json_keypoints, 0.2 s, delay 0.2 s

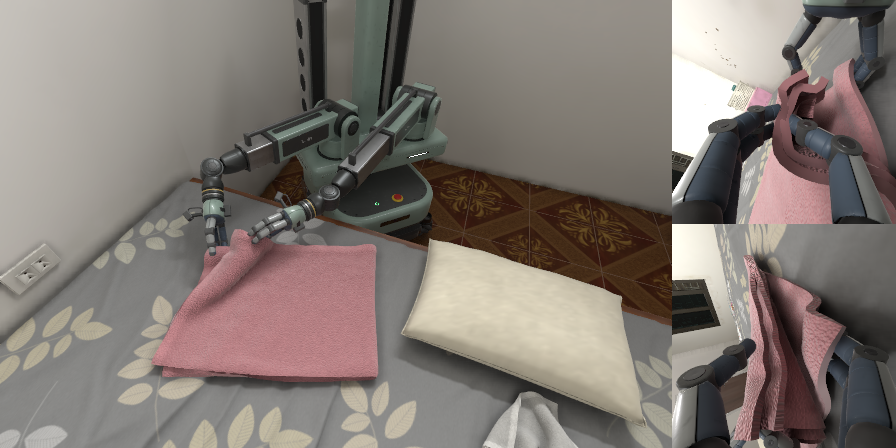R 424 -682 59, 86 -20 -47, -45 11 -88, 57, tips 0 -40 146, 12 35 147, -12 34 147. L 454 -575 108, 25 -97 -3, -42 -8 -90, 1, tips 0 9 143, 12 -8 144, -12 -11 146. Camera 1068 -612 775, -63 28 -73, 39 92 1
{"right": {"points": [321.0, -658.2, 115.3, 442.0, -686.1, 93.5, 406.8, -677.8, 25.0], "thumb": [0.0, -39.8, 145.7], "index": [11.5, 35.4, 147.0], "middle": [-11.5, 34.1, 146.7]}, "left": {"points": [424.0, -459.1, 112.0, 449.8, -576.0, 98.2, 458.8, -574.3, 117.6], "thumb": [0.0, 8.9, 142.7], "index": [11.5, -8.3, 144.4], "middle": [-11.5, -10.9, 145.9]}}

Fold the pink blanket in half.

{"right": {"points": [317.7, -657.6, 108.8, 433.3, -684.2, 76.3, 409.0, -678.5, 29.1], "thumb": [0.0, -28.0, 145.2], "index": [11.5, 24.4, 146.5], "middle": [-11.5, 24.0, 146.7]}, "left": {"points": [427.8, -451.5, 118.1, 456.3, -568.3, 110.7, 469.0, -564.4, 125.7], "thumb": [0.0, -11.6, 130.5], "index": [11.5, 7.3, 136.7], "middle": [-11.5, 9.2, 136.4]}}
